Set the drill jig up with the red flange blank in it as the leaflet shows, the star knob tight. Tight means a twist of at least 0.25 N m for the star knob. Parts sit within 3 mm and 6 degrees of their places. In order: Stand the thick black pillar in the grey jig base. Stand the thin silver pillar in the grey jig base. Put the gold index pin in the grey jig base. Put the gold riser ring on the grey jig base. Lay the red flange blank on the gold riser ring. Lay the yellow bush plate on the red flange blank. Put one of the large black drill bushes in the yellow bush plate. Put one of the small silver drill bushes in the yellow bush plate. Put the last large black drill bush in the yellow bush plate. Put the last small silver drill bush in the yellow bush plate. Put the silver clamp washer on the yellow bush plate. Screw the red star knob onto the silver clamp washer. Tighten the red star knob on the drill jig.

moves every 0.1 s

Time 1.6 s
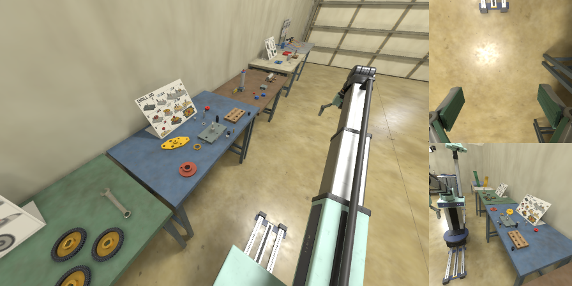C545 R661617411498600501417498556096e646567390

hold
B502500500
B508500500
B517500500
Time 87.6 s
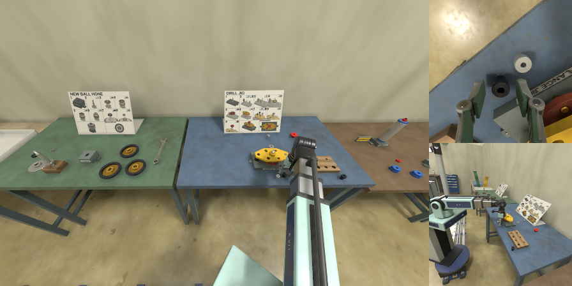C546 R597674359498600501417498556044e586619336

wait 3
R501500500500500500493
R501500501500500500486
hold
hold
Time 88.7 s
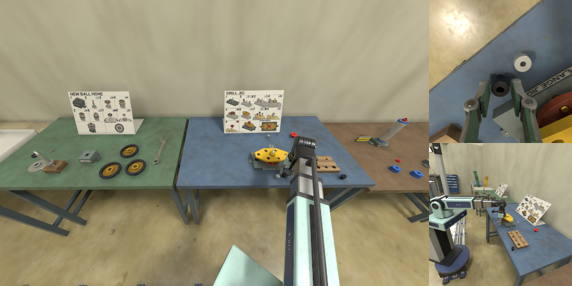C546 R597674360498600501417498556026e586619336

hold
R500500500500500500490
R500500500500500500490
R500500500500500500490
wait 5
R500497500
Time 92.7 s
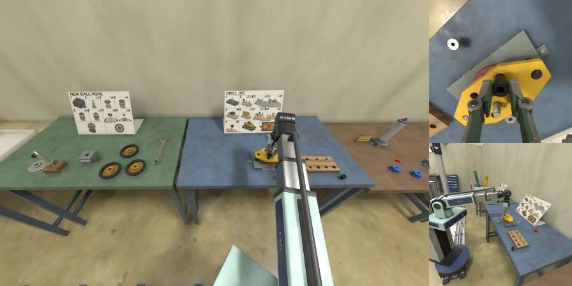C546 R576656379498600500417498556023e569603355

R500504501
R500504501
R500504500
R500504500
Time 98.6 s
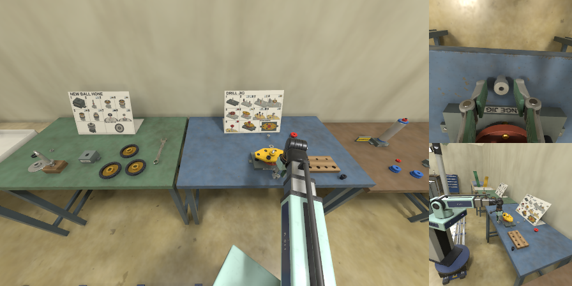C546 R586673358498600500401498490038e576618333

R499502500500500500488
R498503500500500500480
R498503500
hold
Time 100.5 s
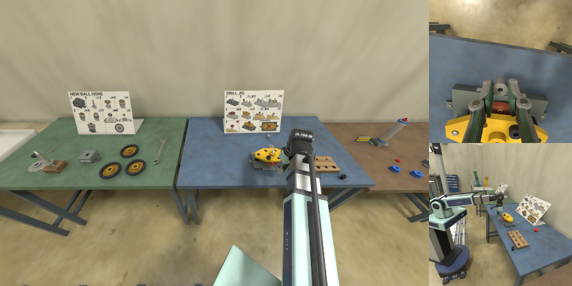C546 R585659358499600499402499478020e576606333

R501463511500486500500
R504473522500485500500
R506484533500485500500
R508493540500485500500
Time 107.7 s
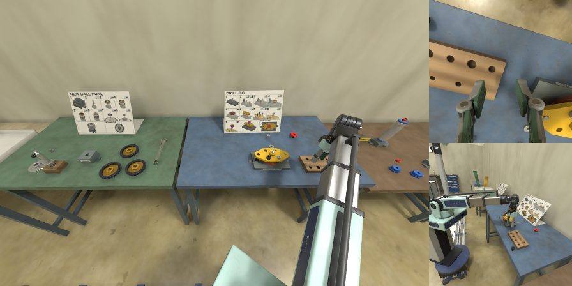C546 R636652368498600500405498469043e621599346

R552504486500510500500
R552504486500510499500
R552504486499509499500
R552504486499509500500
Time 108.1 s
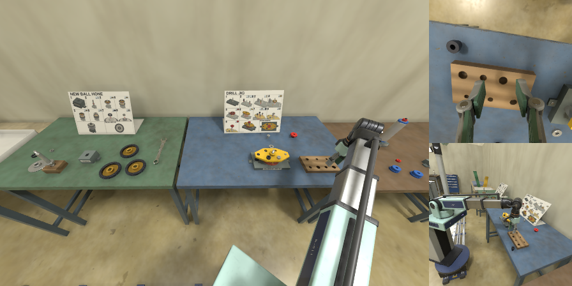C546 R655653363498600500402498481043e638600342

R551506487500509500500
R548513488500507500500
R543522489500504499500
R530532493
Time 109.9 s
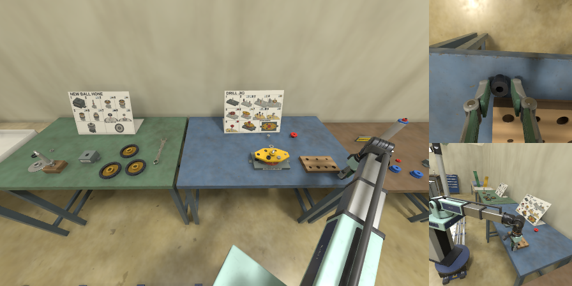C546 R677674358499600500401499490030e657618338

hold
R500500500500500500492
hold
R500500500500500500477
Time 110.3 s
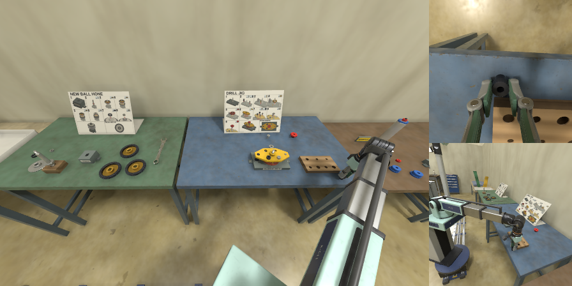C546 R677674358499600500401499490023e657618338

hold
hold
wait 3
R500498500
R500494500
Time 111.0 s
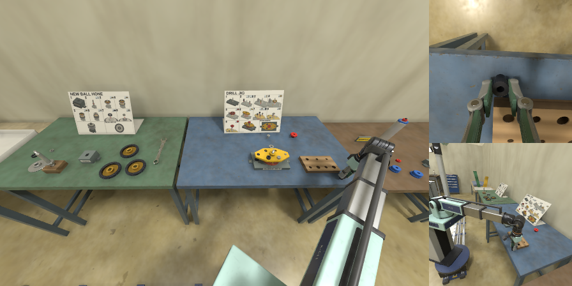C546 R677674358499600500401499490022e657618338

R500485499
R500476499
R500466499
R497460501
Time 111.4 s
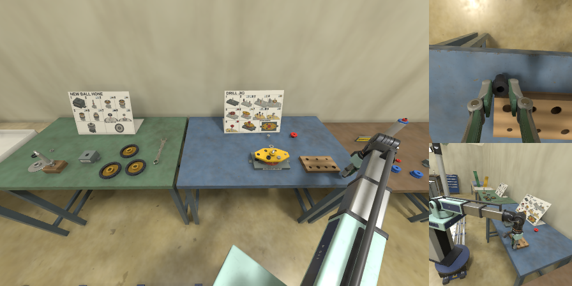C546 R677666357499600500401499490022e657612338

R487459506500497500500
R474463511500494501500
R462473515500493500500
R454482517500492500500
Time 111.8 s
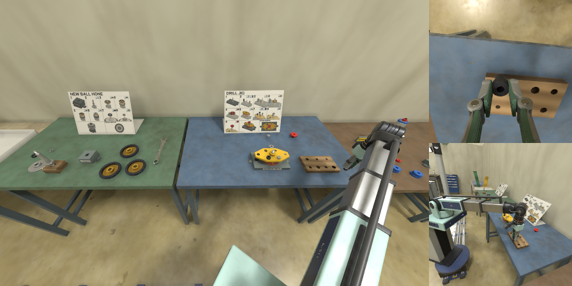C546 R669653361499600500401498485022e651600341

R450488519500492500500
R448490519500492501500
R448490519500493501500
R448489519500493501500
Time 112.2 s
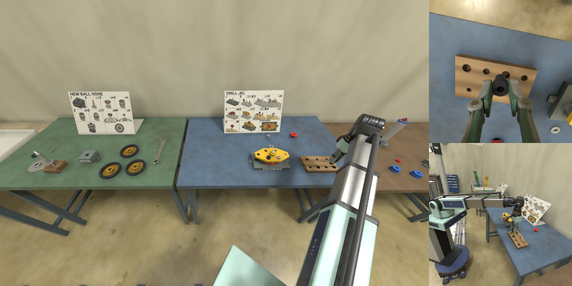C546 R651649367499600499403498475022e635597346

R449489519500492500500
R449490519500492500500
R449490518500492500500
R448490517500492501500
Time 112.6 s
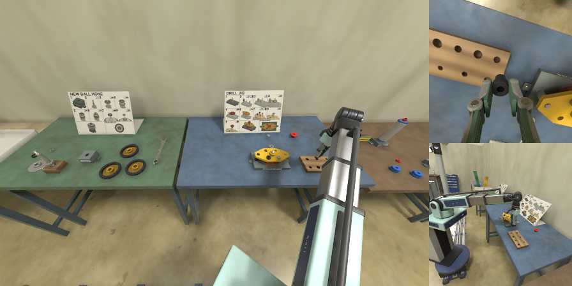C546 R633646374499600499406499466022e619594352

R448490518500492501500
R448490519500492501500
R448492520500492500500
R448493520500492500500
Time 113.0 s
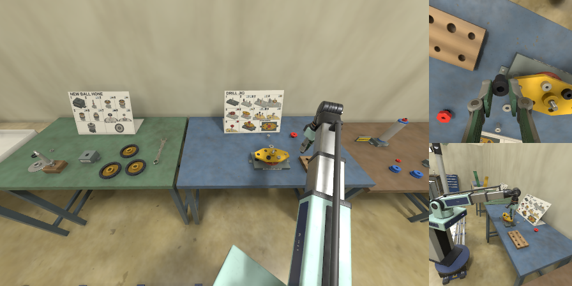C546 R614642381499600499410498457022e603591357

R448495520500492500500
R447496520500493501500
R447498518501493501500
R446499517501494501500
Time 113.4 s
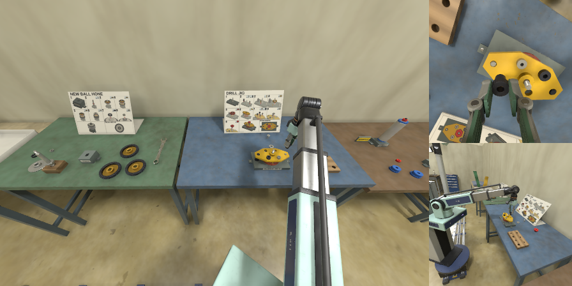C546 R595641388499600499414498449022e587590363

R447500517
R450503518
R461514515
R474526510
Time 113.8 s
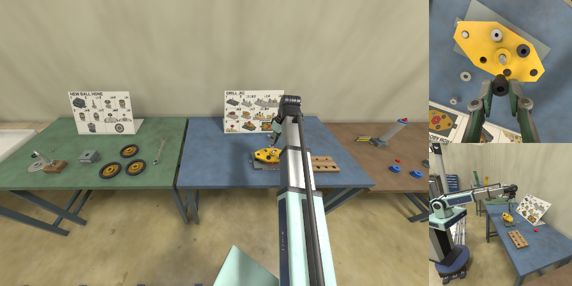C546 R578642395499600499416498446022e572591368

R487532504
R495530502
R499523500500500500500
R500515500
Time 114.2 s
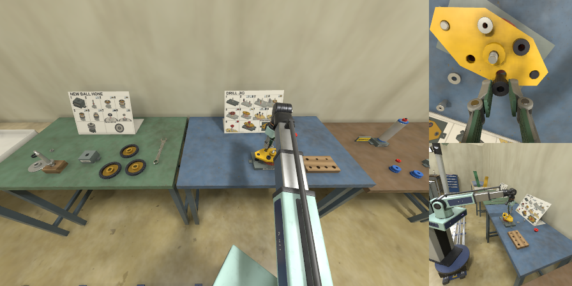C546 R575652396498600499416498446022e570600369

R500508500
hold
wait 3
R500500500
R499501500
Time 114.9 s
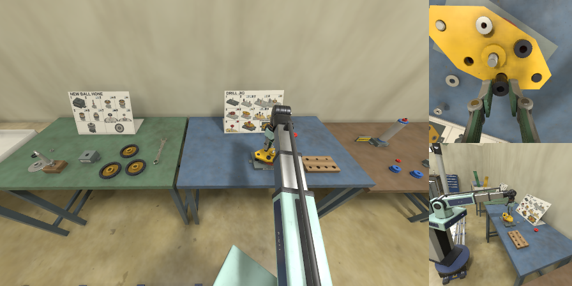C546 R575655396499600499416498446022e569602369

R499502500
R499503500
R500504500
R500504500
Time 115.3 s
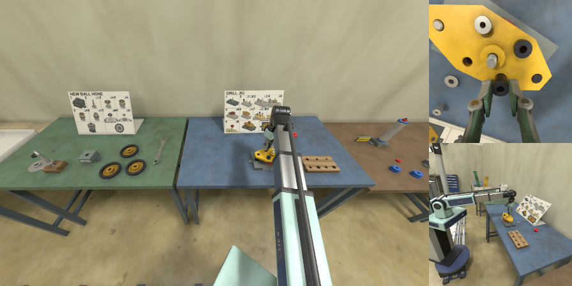C546 R574656396499600499416498446022e569603369

R500504500
R500504500
R500505500
R500505500
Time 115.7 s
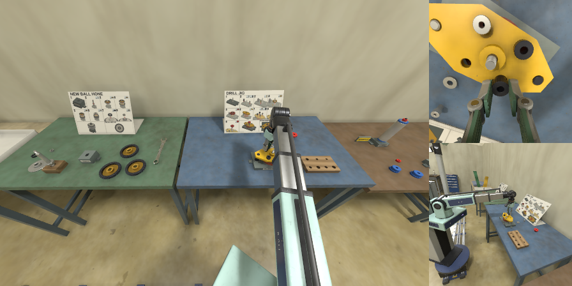C546 R574657396498600499416498446022e569604369

R500504500
R500504500
R500504500
R500504500
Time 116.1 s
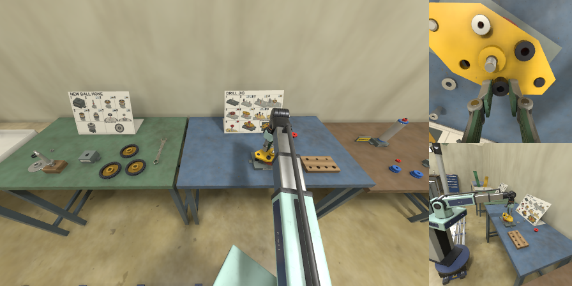C546 R574659396498600499416498446022e569605369

R500503500
R500502500
R500502500
hold
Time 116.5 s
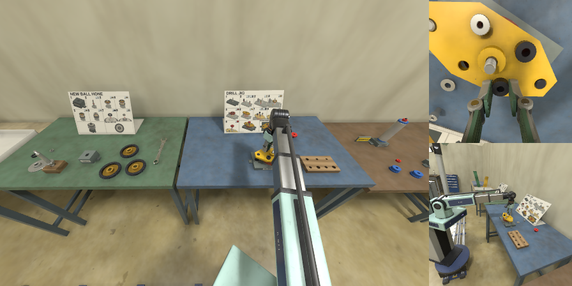C546 R574660396498600499416498446022e569606369

R500502499
hold
R500501500
R501502500
hold
R501503500
hold
R500500500
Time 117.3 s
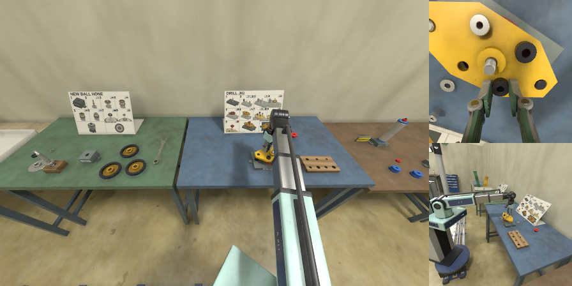C546 R574660396498600499416498446022e569607369

hold
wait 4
R501500500500500500515
hold
hold
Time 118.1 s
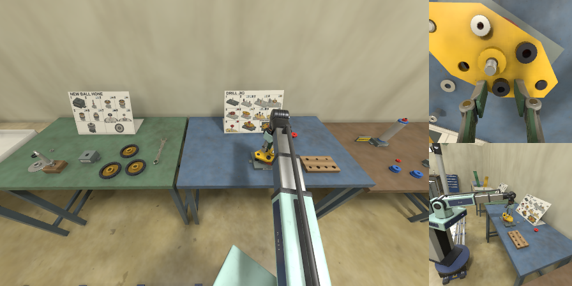C546 R575660396498600499416498446038e569606369

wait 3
R500498500
R500494500
R500487500
R500482501
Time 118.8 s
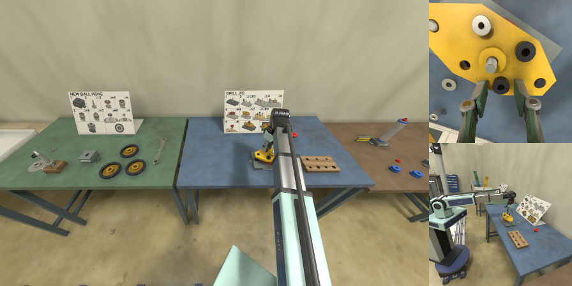C546 R575658396498600499416498446038e569605369

R502477506
R506476514500501500500
R511484526500505500500
R515495536500510500500
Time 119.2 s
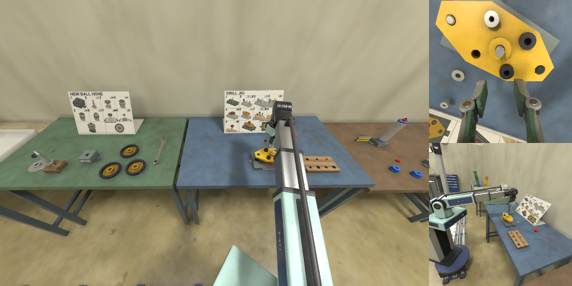C546 R576651400499600499415498448038e571598374

R517503541500515500500
R518506542500518500500
R519507542500519500500
R519507543500520500500
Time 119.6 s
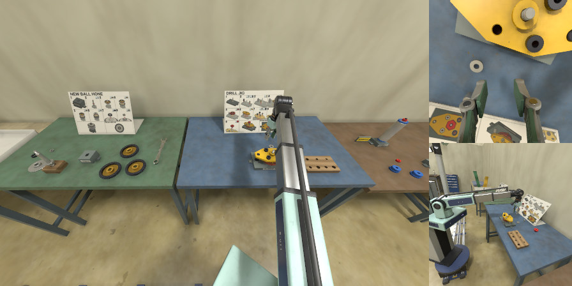C546 R583652414498600499406498466038e577599388

R519507543500520500500
R519507542500520500500
R519507541500520500500
R518509540500521499500
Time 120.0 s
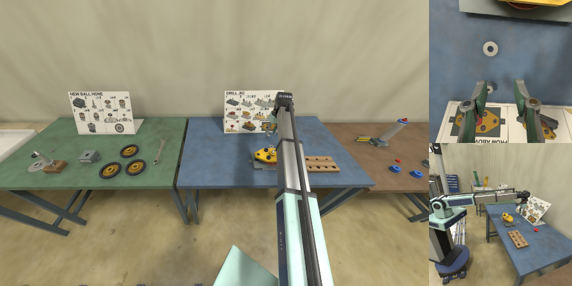C546 R590655429498600499401498490038e583601403

R516516536500521499500
R513524531500519500500
R508531521501514500500
R504535511501508500500
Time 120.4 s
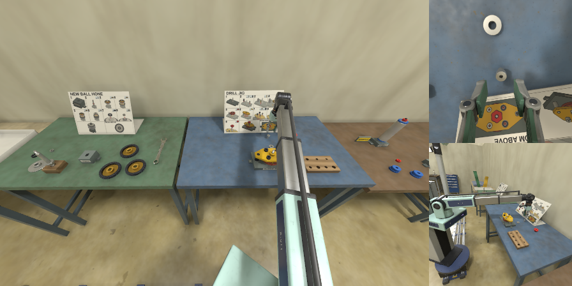C546 R596662440498600499401498513038e588607415

R501532504
R500527501
R500519500
R500512500500500500500
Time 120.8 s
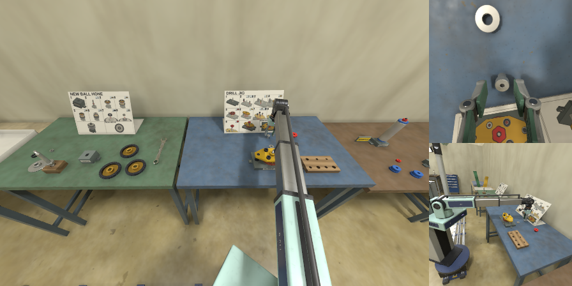C546 R596672440498600500401498516038e588616415

R500506500
R500503500
hold
hold
R498500500500500500489
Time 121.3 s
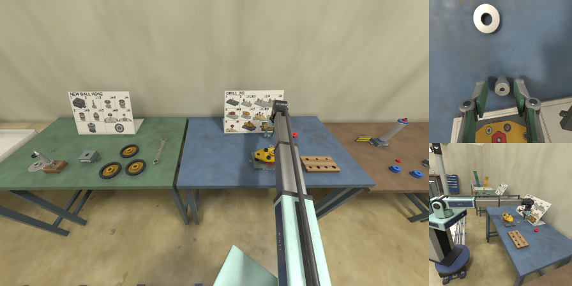C546 R596674440498600500401498516038e588618415

R497500500500500500481
hold
hold
R500500500500500500497
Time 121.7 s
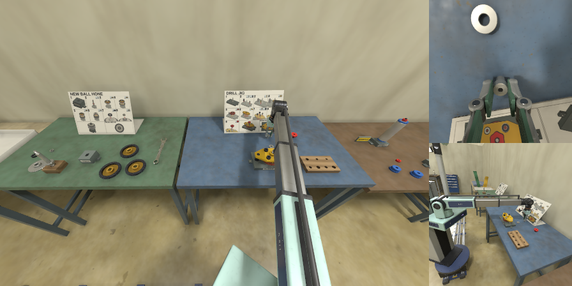C546 R595674440498600500401498516020e587618415

R500500500500500500490
R500500500500500500490
R500500500500500500490
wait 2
R500497500
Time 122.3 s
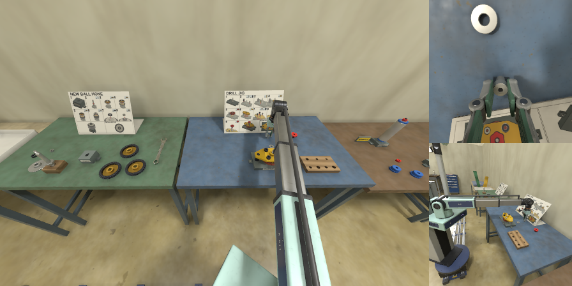C546 R595674440498600500401498516019e587618415

R500494500
R500487500
R500481500
R500473500500502500500
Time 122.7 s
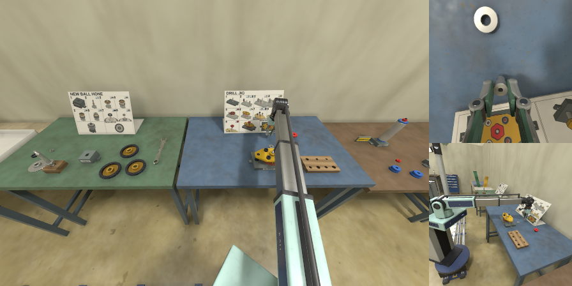C546 R595669440498600500401498516019e587614415

R499466500500504500500
R499460497500507500500
R499458493500508500500
R499460484500509500500
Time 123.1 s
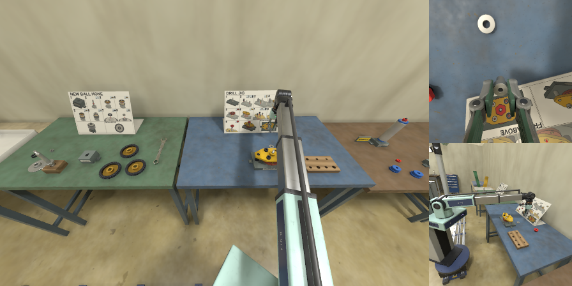C546 R595655439498600500403498524019e587603414

R498466475500509500500
R496477465500509500500
R495487459500509500500
R495495455500509500500
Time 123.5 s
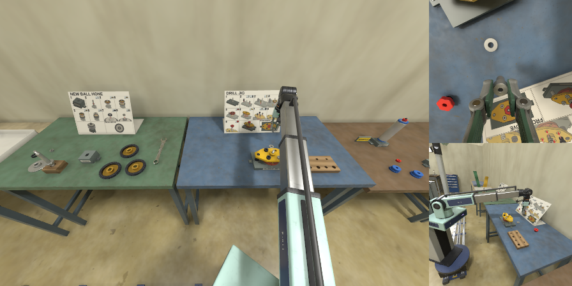C546 R594648428498600501406498533019e586595404

R495498454499510500500
R495500453499510500500
R495500454500509500500
R495499453500509500500
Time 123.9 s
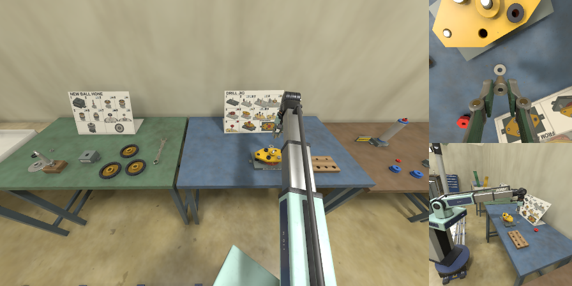C546 R592647410499600501411498545019e584595388

R496499454500509500500
R496503458
R497508465500504500500
R498515477
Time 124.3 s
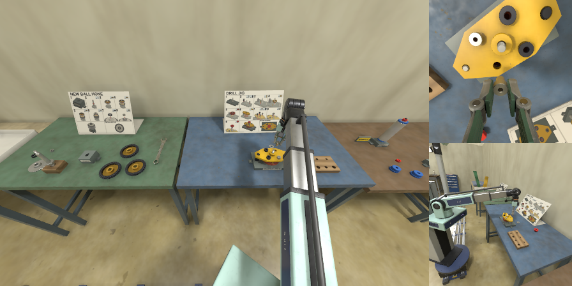C546 R590649395499600501415498552019e582596373

R499519489
R499517497
R499512500
R500507500
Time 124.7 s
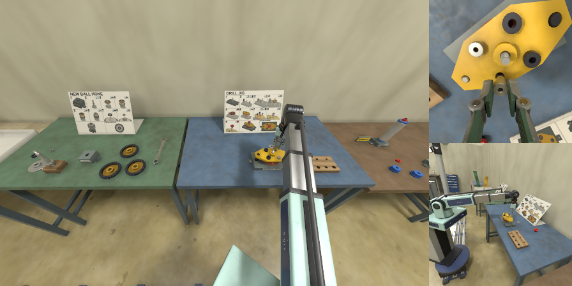C546 R590654394499600501415498552019e581601370

hold
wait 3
R499500499
R499501498
R499502498
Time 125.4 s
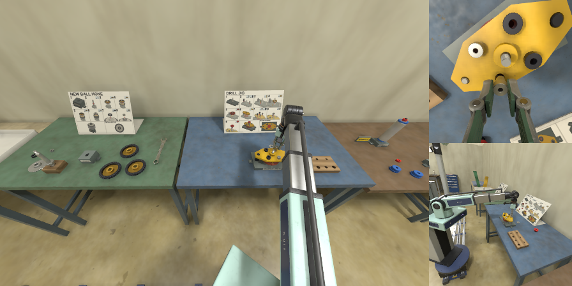C546 R590655393499600501415498552019e581602369

R500503498
R500504499
R501504500
R501504501
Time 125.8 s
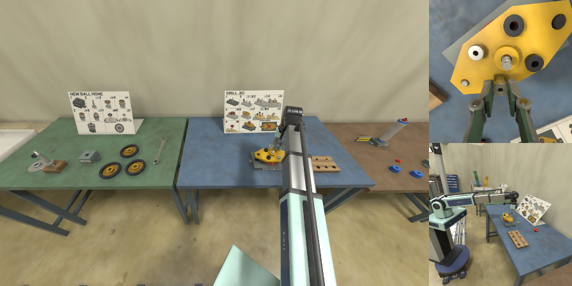C546 R590656393499600501415498552019e581603369

R500505501
R500505500
R500505499
R500504499
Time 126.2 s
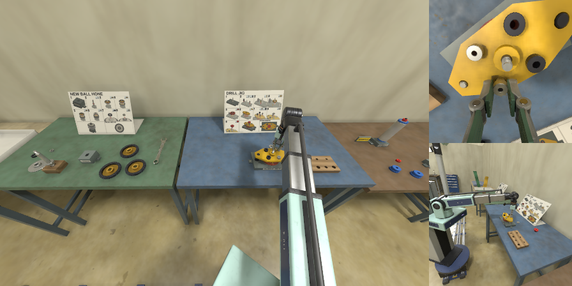C546 R590658393499600501415498552019e581604369

R500504500
R500504500
R500504499
R500504499
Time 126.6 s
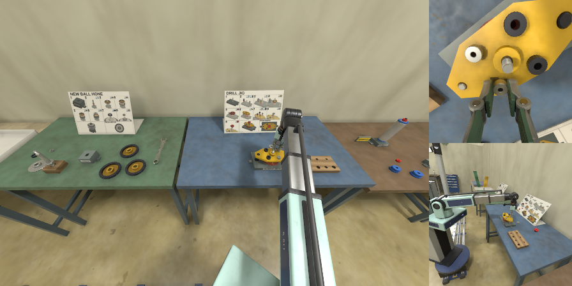C546 R590659393499600501415498552019e581605369

hold
R500502499
R500502499
hold
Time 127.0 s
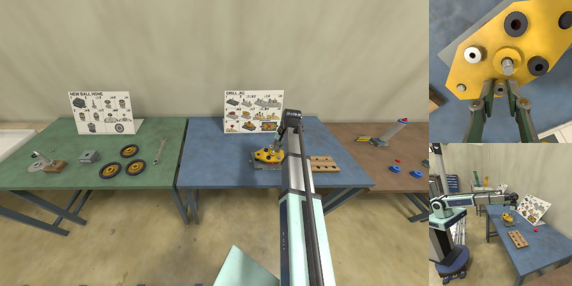C546 R590660393499600501415498552019e581606369

R499502499
hold
R500502499499500500500
R500503499
